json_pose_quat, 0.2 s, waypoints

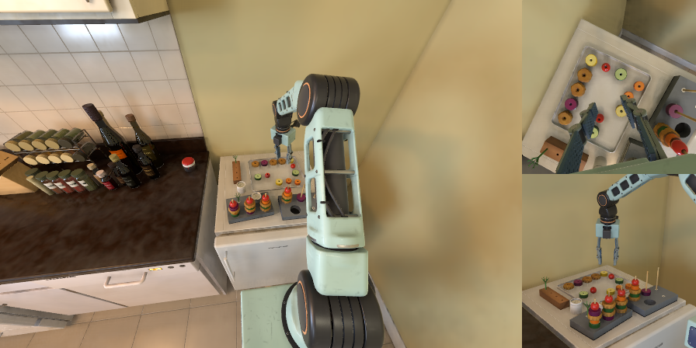R 663 -68 142, 12 -13 -98, -74 -67 0, 53. Base. Camera 0 126 718, 69 -8 -72, -12 -99 0
{"arm": {"position": [0.663, -0.068, 0.142], "rotation": [0.036, 0.911, -0.403, 0.080], "gripper": 0.053}, "base": [0.000, 0.000, 0.000]}

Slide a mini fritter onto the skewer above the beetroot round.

{"arm": {"position": [0.707, -0.054, 0.116], "rotation": [0.041, 0.912, -0.395, 0.105]}}
